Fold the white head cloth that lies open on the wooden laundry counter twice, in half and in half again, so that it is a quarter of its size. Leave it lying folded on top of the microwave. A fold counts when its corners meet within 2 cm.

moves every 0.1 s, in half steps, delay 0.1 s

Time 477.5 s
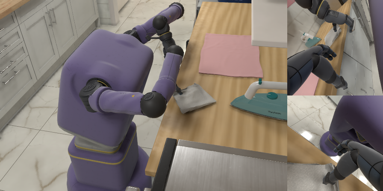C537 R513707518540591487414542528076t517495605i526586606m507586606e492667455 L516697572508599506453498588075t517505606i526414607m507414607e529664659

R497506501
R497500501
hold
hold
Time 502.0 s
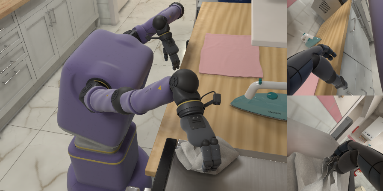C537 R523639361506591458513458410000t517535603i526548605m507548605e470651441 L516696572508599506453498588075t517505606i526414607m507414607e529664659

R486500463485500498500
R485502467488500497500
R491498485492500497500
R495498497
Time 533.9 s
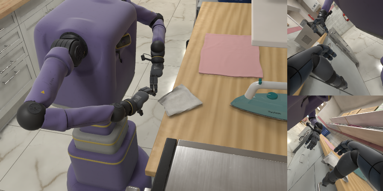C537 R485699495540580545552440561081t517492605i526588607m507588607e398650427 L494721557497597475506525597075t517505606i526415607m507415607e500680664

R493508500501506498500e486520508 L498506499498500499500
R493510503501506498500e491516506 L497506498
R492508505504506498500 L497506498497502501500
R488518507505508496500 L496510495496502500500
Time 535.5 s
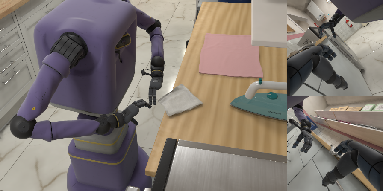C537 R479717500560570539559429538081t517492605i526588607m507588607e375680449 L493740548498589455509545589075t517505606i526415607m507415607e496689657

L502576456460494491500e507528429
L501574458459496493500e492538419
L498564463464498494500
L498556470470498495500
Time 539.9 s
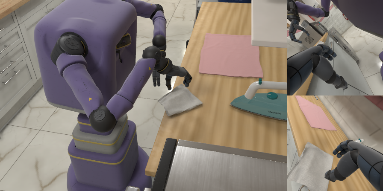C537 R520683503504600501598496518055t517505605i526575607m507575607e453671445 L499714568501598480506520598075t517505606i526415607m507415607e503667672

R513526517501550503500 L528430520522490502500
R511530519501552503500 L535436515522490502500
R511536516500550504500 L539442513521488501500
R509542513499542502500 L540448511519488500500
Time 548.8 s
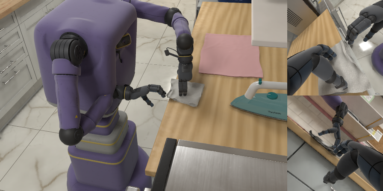C537 R496711519574566488565425489070t516497606i526582607m507582607e411703460 L525700528500597525500475597075t517505606i526415607m507415607e522654613

hold
L496500502
hold
L499502502
hold
hold
Li500499500
hold
Lm500499500
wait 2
R503496499
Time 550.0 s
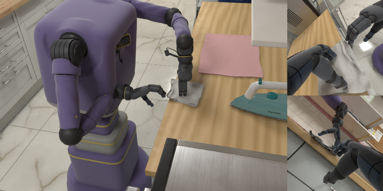C537 R496711519574566488565425489070t516497606i526582607m507582607e411703460 L525701528500597524500476597074t517505606i526415607m507415607e522654613

R507496497
R509496496e515498495
R510496499
R510496499
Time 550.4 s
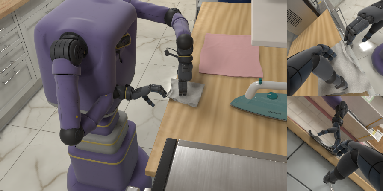C537 R498711518574566488565425489070t516497606i526582607m507582607e412703460 L525701528500597524500476597074t517505606i526415607m507415607e522655613

R508494498
R506494499
R507494500
R509494501 Li500498500m500498500
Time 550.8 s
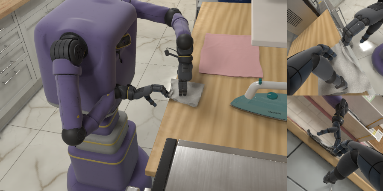C537 R500710518574566488565425489070t516497606i526582607m507582607e414703460 L525701528500597524500476597074t517505606i526415607m507415607e522655613

R509492501
R504492500
R500496500
Li500499499
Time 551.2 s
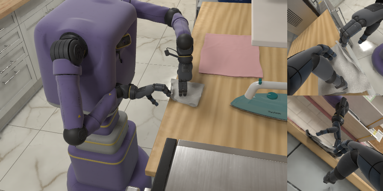C537 R502710518574566488565425489070t516497606i526582607m507582607e415703460 L525701528500597524500476597075t517505606i526414607m507414607e522655613

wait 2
R503498499 L502500501m500499500
R508498498 L507500500
R513496499 L513500499
R514496497 L513500499
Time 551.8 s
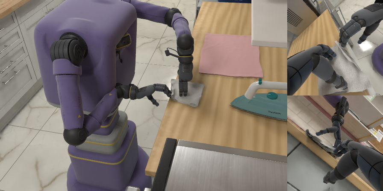C537 R503710517574566488565425489070t516497606i526582607m507582607e416703460 L526701528500597525500475597075t517505606i526414606m507414606e522655613

R512498496 L513500499
R511498498 L513500499m500500501
R506492502501500503500 L509500501
R501486503501500510500 Li500501500
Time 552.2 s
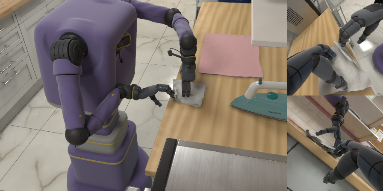C537 R506710516574566488565425489070t516497606i526582607m507582607e418703460 L529701527500597524501476597076t517505606i526414606m507414606e522654611

R498480503502500515500 Lm500501500
R499478502504502519500 Li500501500
R502480504503500521500e529496502
R506482506503500521500e536496504 Lm500500501
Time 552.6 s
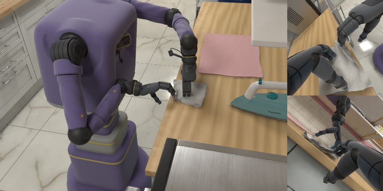C537 R506706517565575489574434487070t516497606i526582607m507582607e422703460 L529701527500597524500476597075t517505606i526414606m507414606e521654611

R509486508504500517500 L499500502i500500501
R511490512501500513500
R515494514500500507500
R516496515
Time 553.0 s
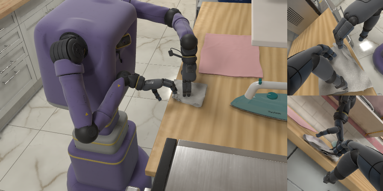C537 R508704518557582490581442486070t516497606i526582607m507582607e427703462 L529701527500597524500476597075t517505606i526415607m507415607e521654611

R509498508
R502498504
hold
hold
R497500505 Li500500499m500500499
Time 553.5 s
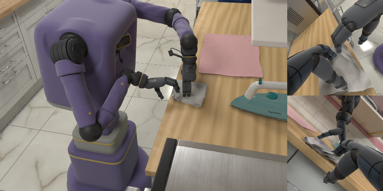C537 R510704520556582490581443486070t516497606i526582607m507582607e430704465 L529701527500597524500476597075t517505606i526415607m507415607e521654611

R495500508
R494500513
R494500513
R494504513
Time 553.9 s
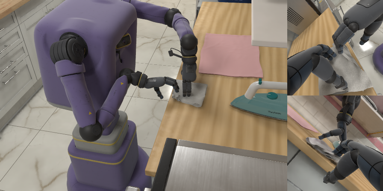C537 R510704521556582490581443486070t516497606i526582607m507582607e430704466 L529701527500597524500476597075t517505606i526415606m507415606e521654611

R494506513
R493506515 Lm500500501
R493506515
R495508511 Li500499501
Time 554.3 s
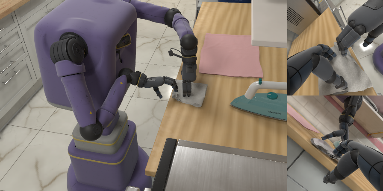C537 R509706524556582490581443486070t516497606i526582607m507582607e429706468 L529701527500597524500476597075t517505606i526415606m507415606e521654611

R497508505
R495508504
R498510503
R503508502
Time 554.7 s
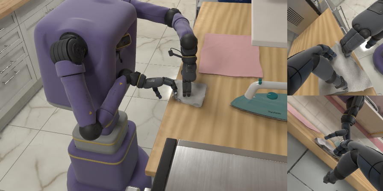C537 R508708526556582490581443486070t516497606i526582607m507582607e428706469 L529701527500597524500476597075t517505606i526415607m507415607e521654611

R508504498
R510500492
R509500489
hold
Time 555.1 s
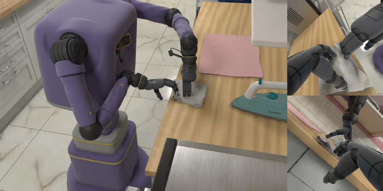C537 R510710525556582490581443486070t516497606i526582607m507582607e429706469 L529701527500597524500476597075t517505606i526415607m507415607e521654611

hold
hold
R499494497m500501500e509494494 Li500499499m500500499
R500492496
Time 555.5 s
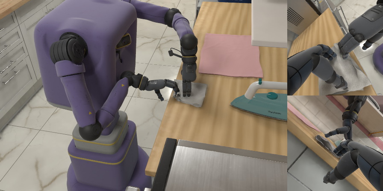C537 R510710524556582490581443486070t516497606i526582607m507582607e429706468 L529701527500597524500476597075t517505606i526415607m507415607e521654611

R500494493
R498496492
R498496492
R500498493
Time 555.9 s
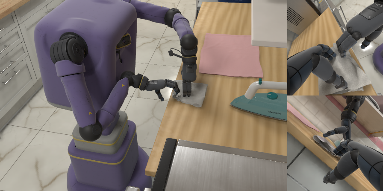C537 R511709522556582490581443486070t516497606i526583607m507583607e429705466 L529701527500597524500476597075t517505606i526414606m507414606e521654611

R498498492 Lm500500501
R497498493 Li500500501
R496498495
R494500494
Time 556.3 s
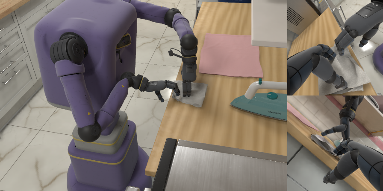C537 R511709521556582490581443486070t516497606i526583607m507583607e428704465 L529701527500597524500476597075t517505606i526414606m507414606e521654611

R494500494
R493500496
R494500498
hold
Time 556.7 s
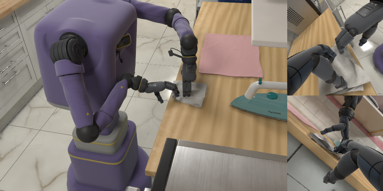C537 R509710519556582490581443486070t516497606i526583607m507583607e427704463 L529701527500597524500476597075t517505606i526415607m507415607e521654611

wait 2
R500500500
R500502500
hold
R497502501
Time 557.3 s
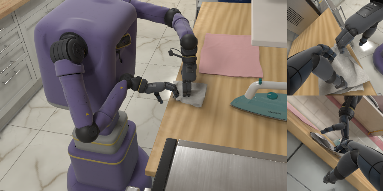C537 R509710519556582490581443486070t516497606i526583607m507583607e426704463 L529701527500597524500476597075t517505606i526415607m507415607e521654611

R492502502
R486502500
R483502496
R482504495m500499500
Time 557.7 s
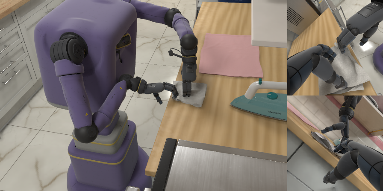C537 R508711519556582490581443486071t516497606i526584607m507584607e425704463 L529701527500597524500476597075t517505606i526415607m507415607e521654611

R482502495 Li500499499m500499499
R481502493i500497500m500497500
R482500491
R485500493i500497500m500497500
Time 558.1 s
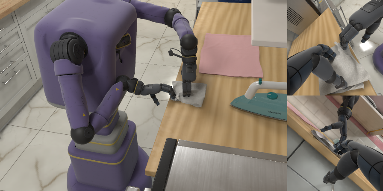C537 R505711517556582490581443486072t516497606i526585606m507585606e422703461 L529701527500597524500476597075t517505606i526414606m507414606e521654611

R490500496i500497500m500496500
Ri500496500 Lm500500501
Li500500501
hold
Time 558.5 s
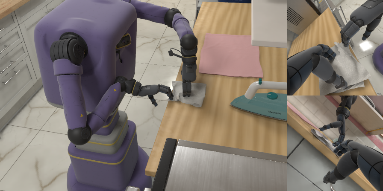C537 R503711516556582490581443486071t516497606i526583606m507583606e420702460 L529701527500597524500476597075t517505606i526414606m507414606e521654611

hold
R494500501
R493498500i500497501
R492490502m500497501
R491484504
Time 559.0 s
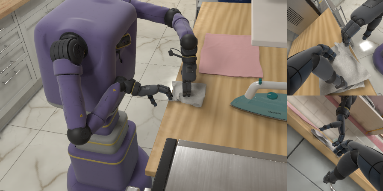C537 R502711516556582490581443486070t516497606i526582606m507582606e419702460 L529701527500597524500476597075t517505606i526414607m507414607e521654611

R490476508i500499500m500499500
R488472511i500502500m500502500
R483474515
R486486510
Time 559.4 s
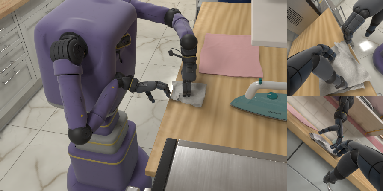C537 R500706518556582490581443486069t516497606i526581607m507581607e420703461 L529701527500597524500476597075t517505606i526414607m507414607e521654611

hold
R499498502
Lm500501500
Li500501500
R500496500
R507494497
R513494494
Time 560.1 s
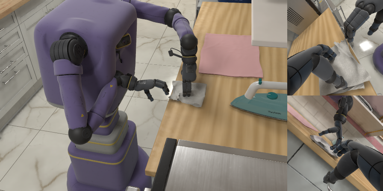C537 R499705518556582490581443486070t516497606i526582607m507582607e420704462 L529701527500597524500476597074t517505606i526415607m507415607e521654611

R516494494
R516494494e517492492 Li500499500
R518494495 Lm500499500
R518496495
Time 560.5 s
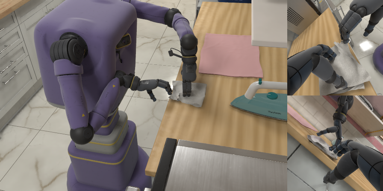C537 R503704517556582490581443486070t516497606i526582607m507582607e423702460 L529701527500597524500476597074t517505606i526415607m507415607e521654611

R518496495
R518496495
R518496495
R516498494
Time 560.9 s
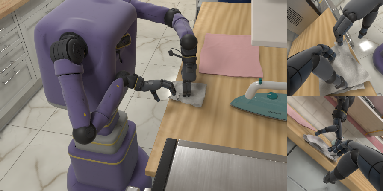C537 R507704515556582490581443486070t516497606i526582607m507582607e425702460 L529701527500597524500476597075t517505606i526415607m507415607e521654611

R515502495
R511508498
R506516499
R500520500
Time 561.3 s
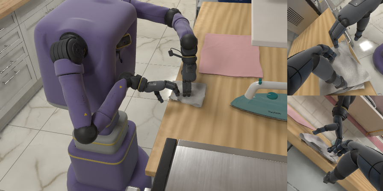C537 R510706514556582490581443486070t516497606i526582607m507582607e426701460 L529701527500597524500476597075t517505606i526415607m507415607e521654611

R499512502
hold
hold
hold
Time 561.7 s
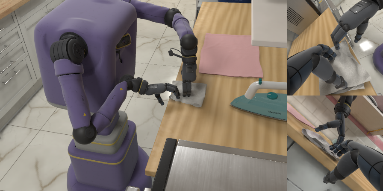C537 R510708514556582490581443486070t516497606i526582607m507582607e425702460 L529701527500597524500476597075t517505606i526415607m507415607e521654611

R497498501
R497500501
hold
R499502502
R496502502
R491500506
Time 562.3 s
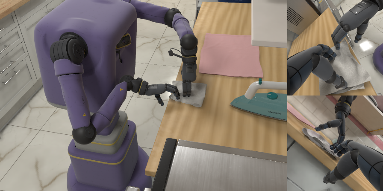C537 R510709514556582490581443486070t516497606i526583607m507583607e424702460 L529701527500597524500476597075t517505606i526415607m507415607e521654611

R488500507
R487500506
R487502506
R486502508
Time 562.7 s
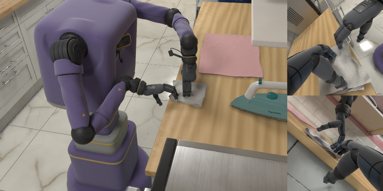C537 R508709515556582490581443486070t516497606i526583607m507583607e423702460 L529701527500597524500476597075t517505606i526415607m507415607e521654611

R490500505
R495498504
hold
R499498502
hold
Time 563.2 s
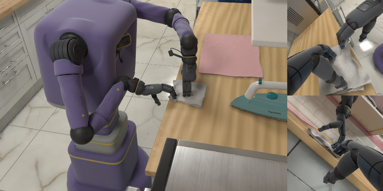C537 R506710516556582490581443486070t516497606i526583607m507583607e422703461 L529701527500597524500476597075t517505606i526415607m507415607e521654611

hold
hold
Ri500500499
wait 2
R500498504
R501498510
R501500513
R501500513
R501500510
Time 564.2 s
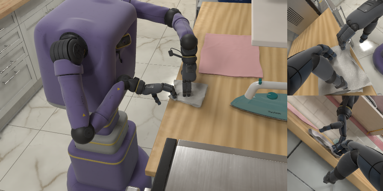C537 R507710518556582490581443486070t516497606i526583606m507583606e423704463 L529701527500597524500476597075t517505606i526415607m507415607e521654611

R501498510
R500498507
hold
hold
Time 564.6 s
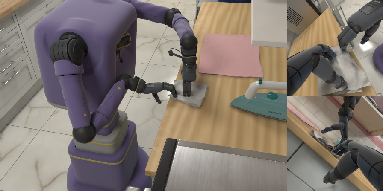C537 R507710519556582490581443486071t516497606i526583606m507583606e424705464 L529701527500597524500476597075t517505606i526415607m507415607e521654611

hold
R497498498
R495498492
R494498491
R495498492
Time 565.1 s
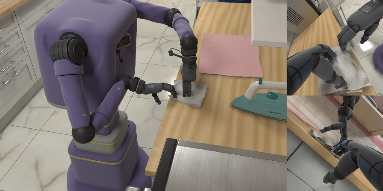C537 R507710518556582490581443486071t516497606i526583606m507583606e422704463 L529701527500597524500476597075t517505606i526415607m507415607e521654611

R495498492i500499500
R495496492
R496490495
R497484498
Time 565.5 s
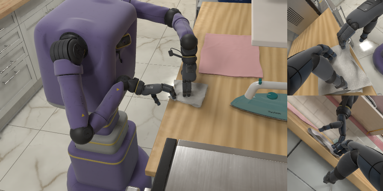C537 R506709516556582490581443486070t516497606i526583607m507583607e422703461 L529701527500597524500476597075t517505606i526415607m507415607e521654611

R496482502498500492500
R493482503497500482500i500501500
R485492505496500476500e477500495
R476502508495500471500e467500496
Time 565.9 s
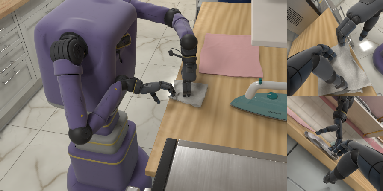C537 R505706516563577489576436487070t516497606i526583607m507583607e420703461 L529701527500597524500476597075t517505606i526415607m507414607e521654611

R470510509495500471500e462502500
R467514510496500473500e464502501 Li500500499
R467516510496500483500
R473514509498500492500
